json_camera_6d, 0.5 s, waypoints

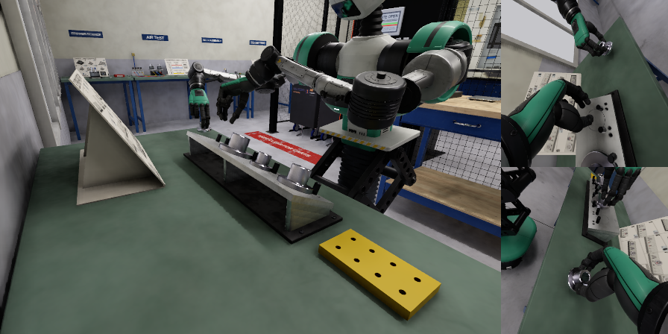R -189 -177 1072, -3 92 38, 28 37 -89, 27, tips 15 25 124, 24 66 125, 6 69 125, -9 40 60, -21 39 54. L -72 -158 840, -33 93 14, 78 36 -51, 20, tips 15 -29 125, 24 -64 125, 7 -64 125, -10 -40 66, -21 -39 59. Base. Camera 307, 1 -92 -38
{"right": {"position": [-0.189, -0.177, 1.072], "rotation": [0.961, -0.083, 0.265, 0.277, 0.372, -0.886], "gripper": 0.027, "thumb": [0.015, 0.025, 0.124], "index": [0.024, 0.066, 0.125], "middle": [0.006, 0.069, 0.125], "ring": [-0.009, 0.040, 0.060], "little": [-0.021, 0.039, 0.054]}, "left": {"position": [-0.072, -0.158, 0.840], "rotation": [0.529, 0.059, 0.847, 0.781, 0.356, -0.513], "gripper": 0.020, "thumb": [0.015, -0.029, 0.125], "index": [0.024, -0.064, 0.125], "middle": [0.007, -0.064, 0.125], "ring": [-0.010, -0.040, 0.066], "little": [-0.021, -0.039, 0.059]}, "base": [0.000, 0.000, 0.000]}

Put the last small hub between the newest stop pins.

{"right": {"position": [-0.148, -0.176, 0.965], "rotation": [0.918, 0.056, 0.393, 0.354, 0.332, -0.874], "gripper": 0.012, "thumb": [0.017, 0.042, 0.120], "index": [0.023, 0.058, 0.123], "middle": [0.006, 0.061, 0.122], "ring": [-0.010, 0.041, 0.058], "little": [-0.021, 0.040, 0.052]}, "left": {"position": [-0.031, -0.176, 0.762], "rotation": [0.309, -0.218, 0.926, 0.941, 0.211, -0.264], "gripper": 0.020, "thumb": [0.015, -0.029, 0.125], "index": [0.024, -0.064, 0.125], "middle": [0.007, -0.065, 0.126], "ring": [-0.010, -0.040, 0.065], "little": [-0.021, -0.039, 0.059]}, "base": [0.000, 0.000, 0.000]}
